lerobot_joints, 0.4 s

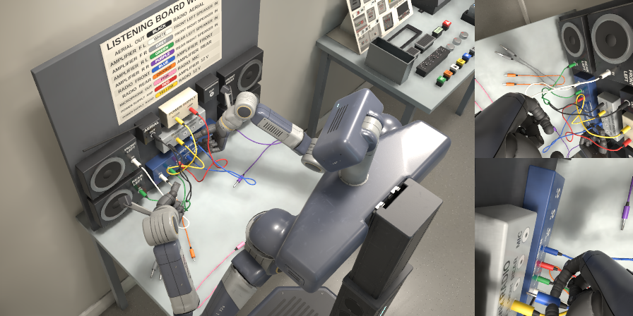R joints 9 44 -32 85 38 -87 145, 592 9 225, 45 84 -30, 1 -34 -94, 1, tips 18 34 106, 20 56 108, 7 46 62, -10 43 55, -22 42 50. L joints 84 62 -43 119 101 -97 135, 396 247 405, 45 -88 -15, -25 -29 93, 12, tips 18 -28 106, 18 -67 108, 7 -44 74, -10 -40 66, -21 -39 59. Torso joints 571. Base. Camera -272 718 1571, 42 -45 -79, -71 -70 2
{"right_j1.pos": 8.5, "right_j2.pos": 43.6, "right_j3.pos": -31.8, "right_j4.pos": 84.6, "right_j5.pos": 38.4, "right_j6.pos": -87.0, "right_j7.pos": 145.0, "right_grip.pos": 2, "right_thumb_x.pos": 17.9, "right_thumb_y.pos": 34.2, "right_thumb_z.pos": 106.3, "right_index_x.pos": 19.8, "right_index_y.pos": 55.9, "right_index_z.pos": 108.3, "right_middle_x.pos": 6.8, "right_middle_y.pos": 45.5, "right_middle_z.pos": 62.4, "right_ring_x.pos": -10.2, "right_ring_y.pos": 43.0, "right_ring_z.pos": 55.4, "right_little_x.pos": -21.9, "right_little_y.pos": 42.5, "right_little_z.pos": 50.3, "left_j1.pos": 83.9, "left_j2.pos": 62.2, "left_j3.pos": -43.5, "left_j4.pos": 119.5, "left_j5.pos": 101.2, "left_j6.pos": -97.4, "left_j7.pos": 135.2, "left_grip.pos": 13, "left_thumb_x.pos": 17.7, "left_thumb_y.pos": -27.7, "left_thumb_z.pos": 106.1, "left_index_x.pos": 17.7, "left_index_y.pos": -66.7, "left_index_z.pos": 107.9, "left_middle_x.pos": 6.6, "left_middle_y.pos": -43.6, "left_middle_z.pos": 74.1, "left_ring_x.pos": -9.6, "left_ring_y.pos": -39.9, "left_ring_z.pos": 65.7, "left_little_x.pos": -21.2, "left_little_y.pos": -38.8, "left_little_z.pos": 59.3, "t1.pos": 571.1, "forward.pos": 0.0, "left.pos": 0.0, "turn_left.pos": 0.0}

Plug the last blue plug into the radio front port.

{"right_j1.pos": 6.5, "right_j2.pos": 46.8, "right_j3.pos": -32.4, "right_j4.pos": 81.3, "right_j5.pos": 36.7, "right_j6.pos": -89.9, "right_j7.pos": 148.4, "right_grip.pos": 0, "right_thumb_x.pos": 18.9, "right_thumb_y.pos": 42.7, "right_thumb_z.pos": 102.0, "right_index_x.pos": 20.6, "right_index_y.pos": 46.8, "right_index_z.pos": 103.1, "right_middle_x.pos": 6.8, "right_middle_y.pos": 45.1, "right_middle_z.pos": 62.8, "right_ring_x.pos": -10.6, "right_ring_y.pos": 42.3, "right_ring_z.pos": 55.9, "right_little_x.pos": -21.5, "right_little_y.pos": 42.0, "right_little_z.pos": 50.7, "left_j1.pos": 83.9, "left_j2.pos": 62.1, "left_j3.pos": -43.5, "left_j4.pos": 119.4, "left_j5.pos": 101.1, "left_j6.pos": -97.4, "left_j7.pos": 135.2, "left_grip.pos": 13, "left_thumb_x.pos": 17.6, "left_thumb_y.pos": -28.1, "left_thumb_z.pos": 106.0, "left_index_x.pos": 18.0, "left_index_y.pos": -66.8, "left_index_z.pos": 107.1, "left_middle_x.pos": 6.7, "left_middle_y.pos": -43.6, "left_middle_z.pos": 74.2, "left_ring_x.pos": -9.6, "left_ring_y.pos": -39.8, "left_ring_z.pos": 65.6, "left_little_x.pos": -21.0, "left_little_y.pos": -38.7, "left_little_z.pos": 59.3, "t1.pos": 571.1, "forward.pos": 0.0, "left.pos": 0.0, "turn_left.pos": 0.0}
